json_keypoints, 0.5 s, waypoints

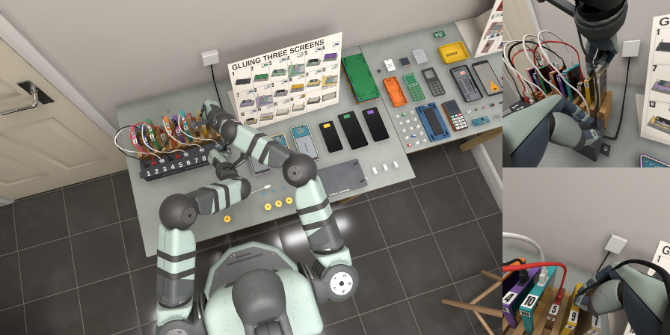R 694 14 162, 11 44 -89, 96 -28 -2, 0, tips 11 30 105, 14 44 104, 6 38 52, -8 36 47. L 568 -32 111, 49 -44 -75, -67 -74 0, 4, tips 12 -28 105, 13 -51 106, 6 -38 53, -8 -36 47. Base. Camera 185 6 1253, 25 -10 -96, -28 -96 2
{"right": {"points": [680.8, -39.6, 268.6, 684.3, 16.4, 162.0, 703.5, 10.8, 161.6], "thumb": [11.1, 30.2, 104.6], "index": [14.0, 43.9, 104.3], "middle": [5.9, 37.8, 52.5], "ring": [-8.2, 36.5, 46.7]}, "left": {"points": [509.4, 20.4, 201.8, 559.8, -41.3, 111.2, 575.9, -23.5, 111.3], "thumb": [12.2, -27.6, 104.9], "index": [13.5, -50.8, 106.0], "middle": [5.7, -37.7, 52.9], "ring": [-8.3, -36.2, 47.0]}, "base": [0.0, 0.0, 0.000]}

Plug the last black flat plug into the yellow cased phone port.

{"right": {"points": [680.9, -39.5, 259.5, 683.7, 15.9, 152.6, 702.9, 10.4, 152.1], "thumb": [17.1, 55.2, 93.5], "index": [18.0, 25.9, 95.3], "middle": [5.9, 37.9, 52.4], "ring": [-8.1, 36.5, 46.6]}, "left": {"points": [510.5, 20.3, 201.2, 562.1, -39.9, 110.5, 575.6, -25.1, 110.5], "thumb": [13.2, -38.5, 101.8], "index": [15.0, -39.7, 102.5], "middle": [5.7, -37.2, 53.1], "ring": [-8.3, -36.0, 47.1]}, "base": [0.0, -0.1, 0.000]}
